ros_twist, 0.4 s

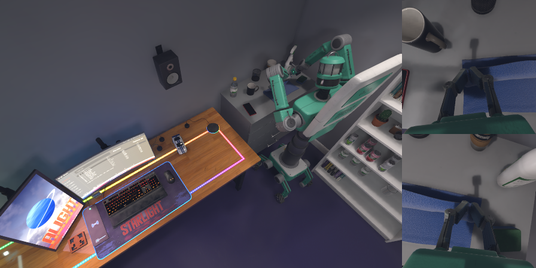R 562 -280 206, 50 6 -86, 11 -99 0, 5. L 527 -31 205, 49 11 -87, 24 -97 1, 5. Base. Camera -497 1150 1581, 52 -22 -82, -47 -88 -6

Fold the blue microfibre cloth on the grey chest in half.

right_twist: {linear: {x: -0.139, y: -0.019, z: -0.125}, angular: {x: 0.00, y: 0.00, z: 0.00}}
right_gripper: {position: 0.004}
left_twist: {linear: {x: -0.141, y: -0.014, z: -0.127}, angular: {x: 0.01, y: 0.00, z: 0.01}}
left_gripper: {position: 0.000}
cmd_vel: {linear: {x: 0.000, y: 0.000}, angular: {z: 0.000}}
